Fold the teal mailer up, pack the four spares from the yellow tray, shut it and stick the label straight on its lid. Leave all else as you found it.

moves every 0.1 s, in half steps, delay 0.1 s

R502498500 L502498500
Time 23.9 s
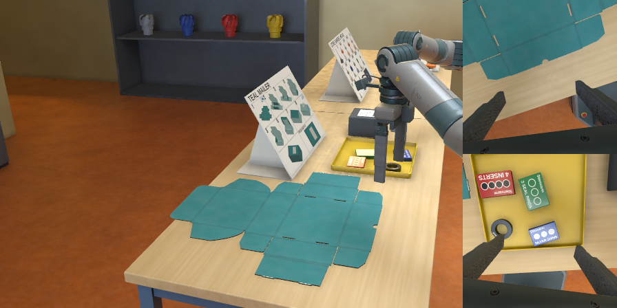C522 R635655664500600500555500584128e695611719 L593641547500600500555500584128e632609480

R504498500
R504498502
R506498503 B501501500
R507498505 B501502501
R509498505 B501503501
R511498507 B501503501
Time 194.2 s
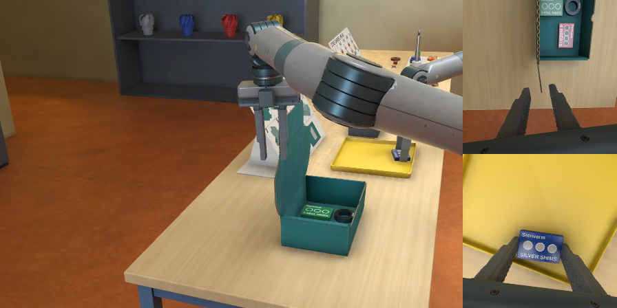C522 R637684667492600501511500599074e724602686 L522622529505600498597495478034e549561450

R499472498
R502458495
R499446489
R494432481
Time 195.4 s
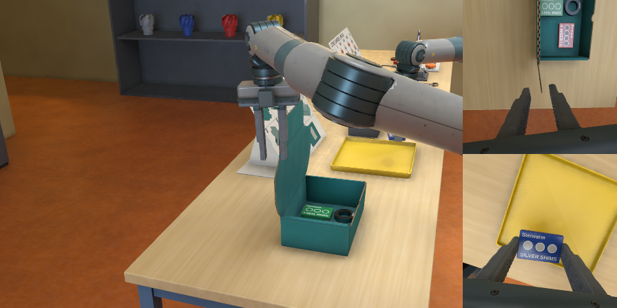C522 R625659650491600502517499599074e700601692 L522621529505600498597495478034e549560450

R430490413500506500500 Le499510503
R429490411498506501500e355482497
R431494410498506501500 Le500510504
R428488409498504501500e356480478
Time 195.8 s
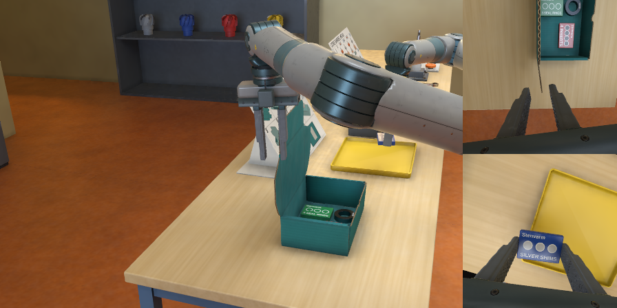C522 R613657635492600502520499598074e675600692 L522622529505600498597495478034e549560450

R428490409500504500500
R428488409500504500500
R429494411500506500500
R430496413498506501500
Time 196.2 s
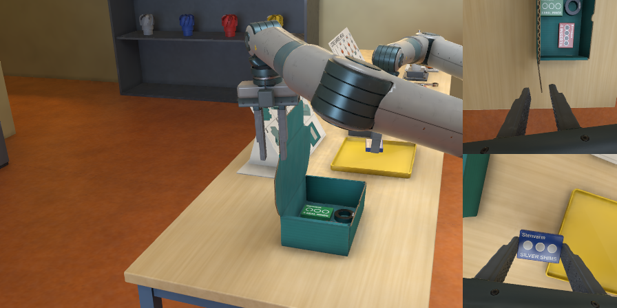C522 R600656619492600503523499597074e650597686 L522621528505600498597495478034e549562450

R430496413499506503500e382492446
R432494412499504503500
R433494409499504503500
R430498408498504501500
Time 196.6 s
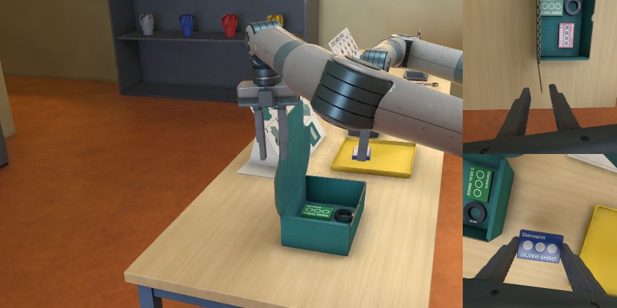C522 R588655604492600503526499597074e630596675 L522621528505600498597495478034e549561450

R428502409498506501500
R429502411e405496422
R431502410501506502500 Le498502505
R433500409
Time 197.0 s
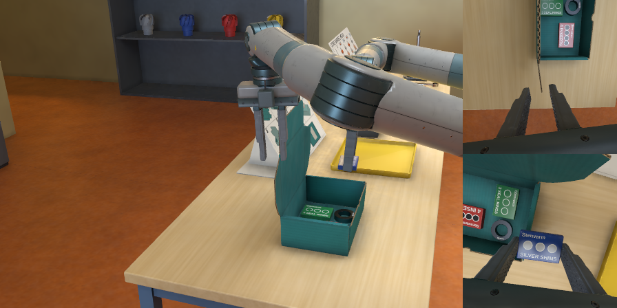C522 R575656589493600503529500596074e613595662 L522621528505600498597495478034e549560450

R433504409499504503500e424502414
R430498413499504503500
R431498414499506503500
R430500413
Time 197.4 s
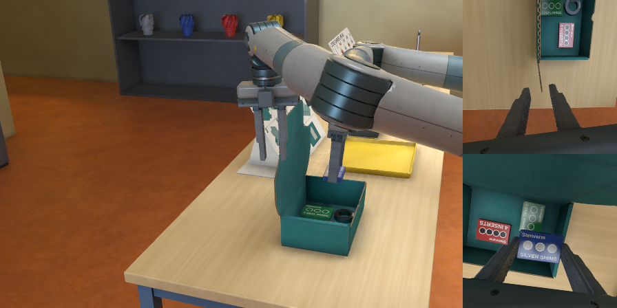C522 R563656573492600503532499595074e600594646 L522621528505600498597495478034e549561450

R428502414498504501500
R436514423498504501500
R445528436
R460550456499504503500
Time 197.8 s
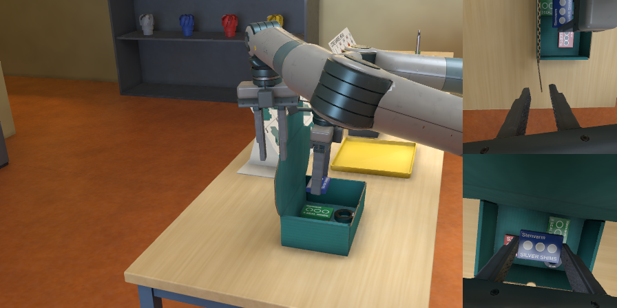C522 R550658558493600503534499594074e591596631 L522622528505600498597495478034e549561450

R472570470
R488586486
R497592495
R504586503
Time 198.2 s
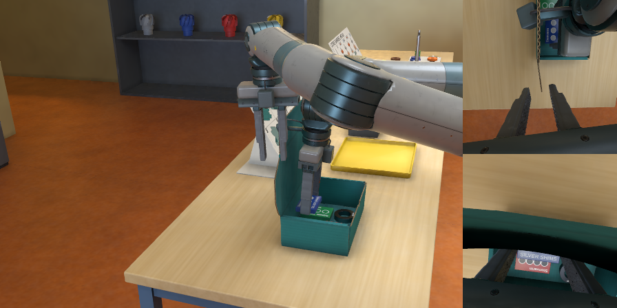C522 R545670553492600503536499593074e589604627 L522622528505600498597495478034e549561450

R504574503
R504554503
R504534503
R504516503
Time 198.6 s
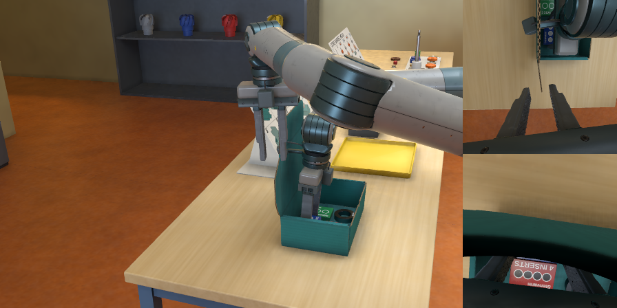C522 R546683553492600503536500593074e589611627 L522622528505600498597495478034e549561450

hold
hold
hold
R503498501500500500514
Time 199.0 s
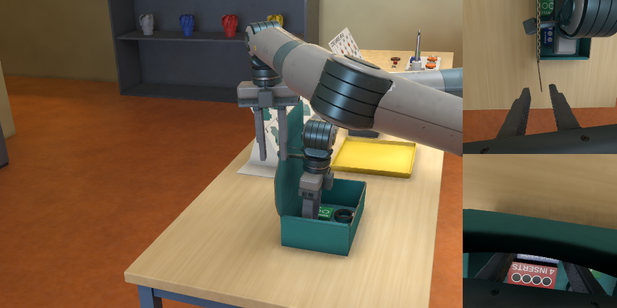C522 R546684554492600503536500593074e589611627 L522622528505600498597495478034e549561450

R503498501500500500508
hold
hold
hold
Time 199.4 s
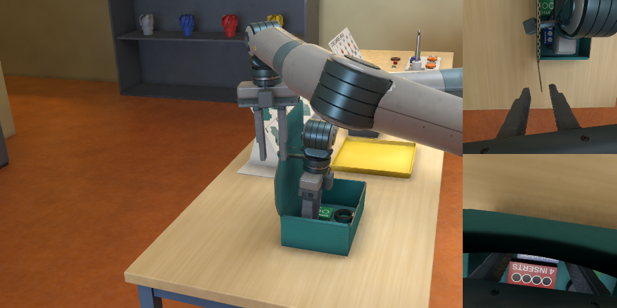C522 R546684554492600503536500593082e589611627 L522622528505600498597495478034e549561450

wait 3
R503480501
R504458503
R504426507
R508404511
R512390514500502500500
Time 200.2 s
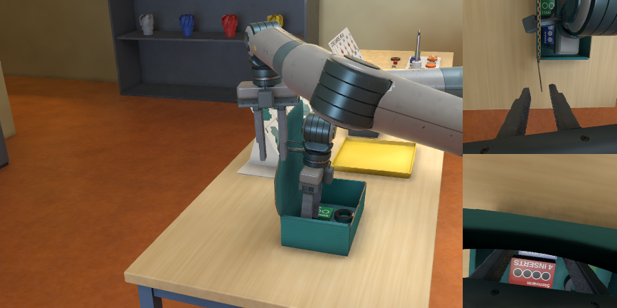C522 R546676554492600503536500593082e589605628 L522622528505600498597495478034e549561450

R516388517500504500493
R519394526499512498500
R523402538499518498485
R529412553497526499500
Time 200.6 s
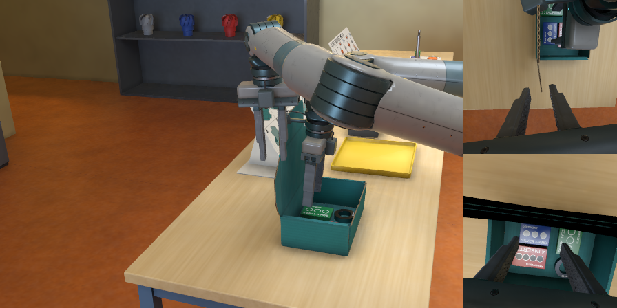C522 R548658557492600503539500592066e591594632 L522622528505600498597495478034e549561450

R534420563496530497491
R542426570496534497500
R543428572496536497493
R540432569498538496500
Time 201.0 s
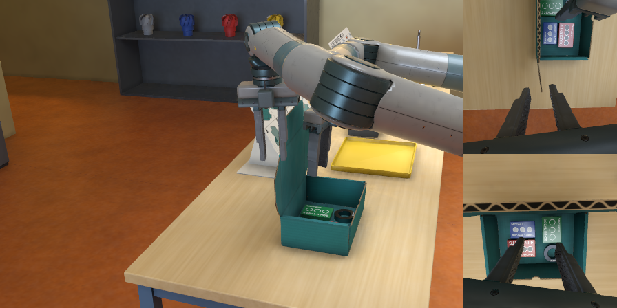C522 R554644568493600502556502583049e598587643 L522622528505600498597495478034e549561450

R532438564498540496497
R521450555498542496500
R513458550498542496497e530474529
R506464545498542496500
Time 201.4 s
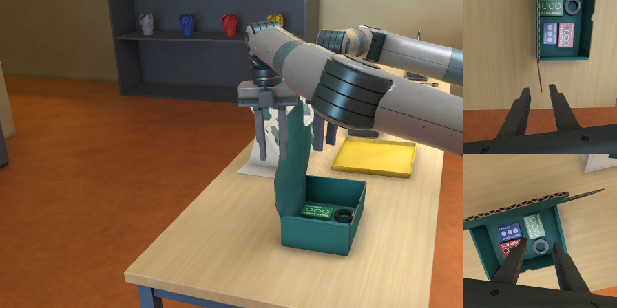C522 R559634579495600502574502567043e605582650 L522622528505600498597495478034e549561450

R503466544498544496497e528466522
R500468543498544496500
R500470543498544496497
R500472543497544499500
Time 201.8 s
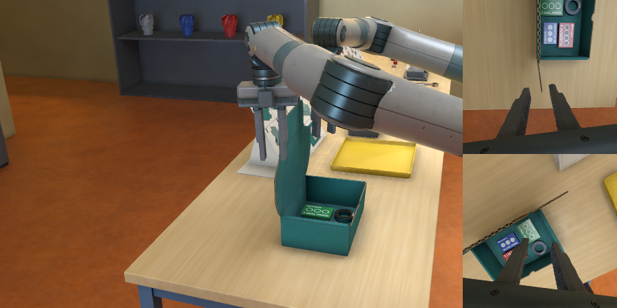C522 R559628587498600502589501546037e609576654 L522621528505600498597495478034e549561450

R500472543497544499500
R500474541499544498500
R495478541498544496500
R490484537500544496500e513488507
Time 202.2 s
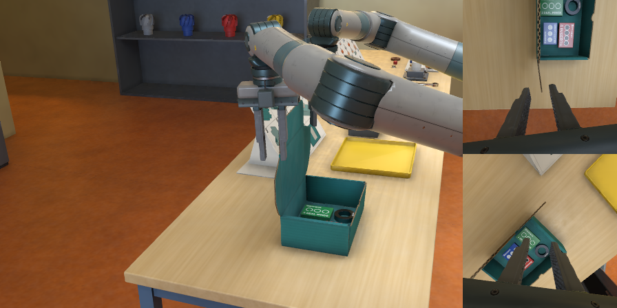C522 R559624594499600501598500520037e613574657 L522622528505600498597495478034e549561450

R485490535500544496503
R481496533500544496500
R479498532500544496495
R479500532500544496500
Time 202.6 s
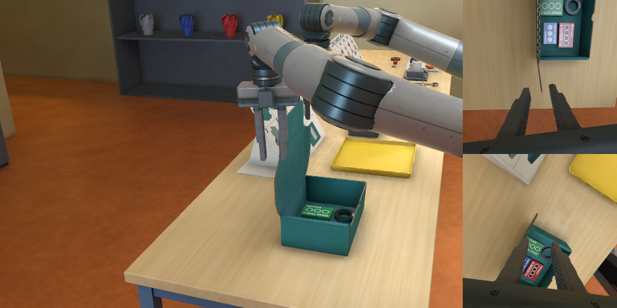C522 R556622600503600500600497493040e614573658 L522622528505600498597495478034e549561450

R477502533501544497500
R481500528501536497500
R486500524499528498500
R493500513500516500500
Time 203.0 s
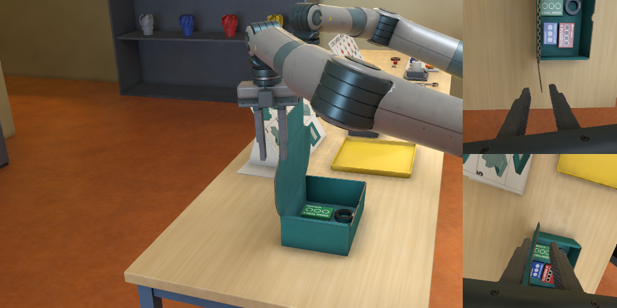C522 R552623606505600499595495469035e614573658 L522622528505600498597495478034e549561450

hold
hold
hold
hold
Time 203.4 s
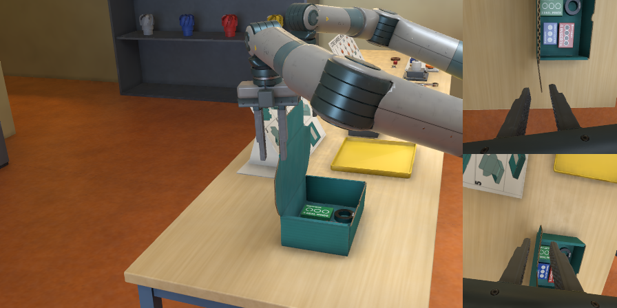C522 R551623607505600498593495465035e614573658 L522622528505600498597495478034e549561450

hold
R503506501500500500503 L504506498500500500503
R504514500500500500497 L505516497500500500496
R505530497 L506532499500500500497
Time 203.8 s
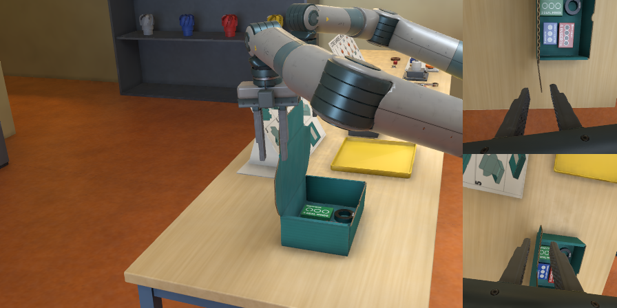C522 R551624607505600498593495465032e614574658 L523623528505600498597495478030e549562450

R505538497500502500497 L507542501501500502497
R505546497 L507550501
R505544497501502502497 L507550501
R505536497 L506542499
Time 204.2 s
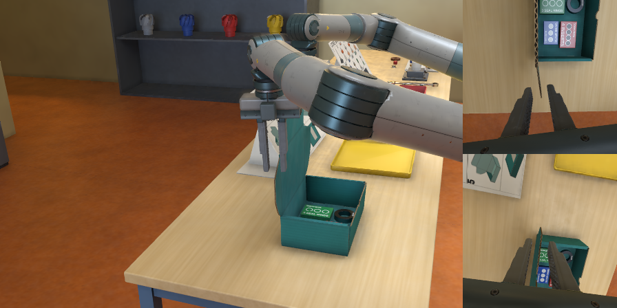C522 R551631606505600499593495464026e614577659 L523631528504600498598495478027e548566449

R504526498 L504530500
R503514501 L504516498
R503506501 L504506498500500500503
hold
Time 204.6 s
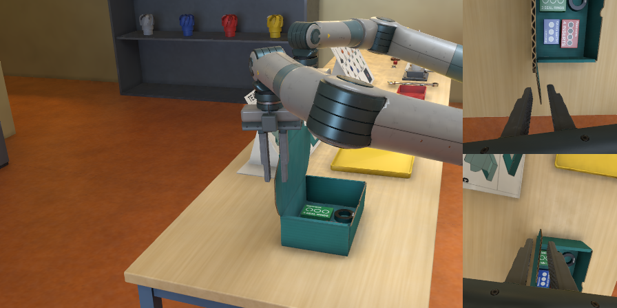C522 R552635606504600499593496463026e614579660 L524635528504600498598495478027e547568448

R502498499500500500497 L503498501500500500497
R502498499
R502498499500500500497
R503498501500500500497
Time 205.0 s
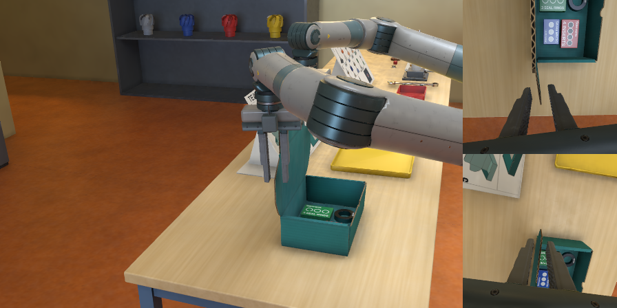C522 R551635606504600499593496463022e614580660 L524635528504600498598495478027e547568448

R503498501500500500497 L502498499500500500497
R504498500500500500497 Le500494504
R504498498500500500497 L502498499500500500497
R502498499500500500497
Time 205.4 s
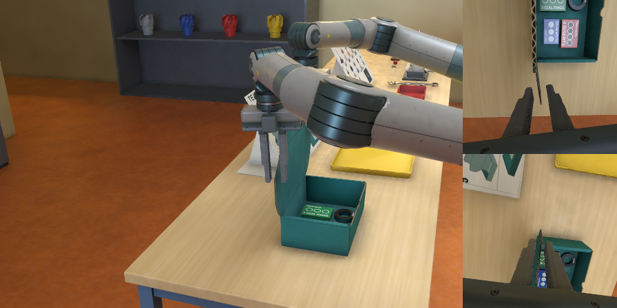C522 R552635606504600499593495463016e614579660 L524635528504600498598495478021e547567448

R502498499500500500497 L503498501501500502497
R502498499500500500497
R502498499500500500497 L502498499500500500497
R503498501500500500497
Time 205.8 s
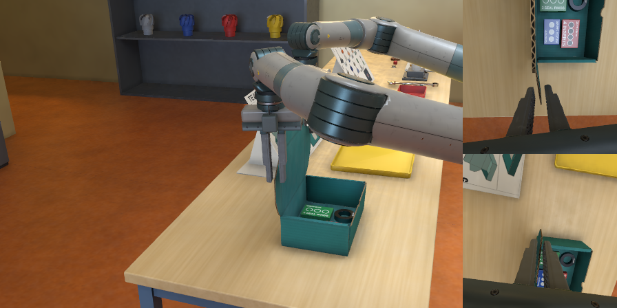C522 R552635606505600499593495463010e614579660 L524635528504600498598496478015e548567448

L502498499500500500497
R503500501500500500497 L503498501
L503498501500500500497
hold
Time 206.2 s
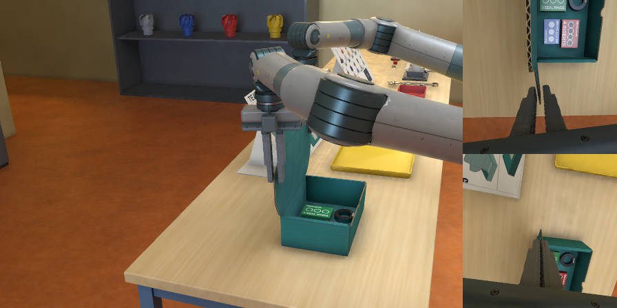C522 R551635606504600499593495463002e614579660 L524635528504600498598496478009e547567448

L502498499500500500497
hold
L502498499500500500497
hold
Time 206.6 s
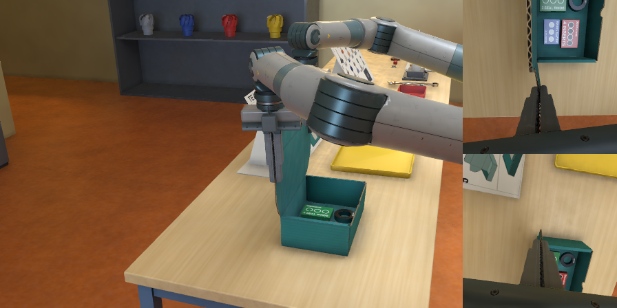C522 R552635606504600499593496463002e614579660 L524635528504600498598496478002e547567448

hold
R504500498500502500500 L506498499498494501506
R505500497500506500500 L510498497498486501500
R507500496500510500500 L514498497498476501500
R509500495500516500500 L517500498498468501500
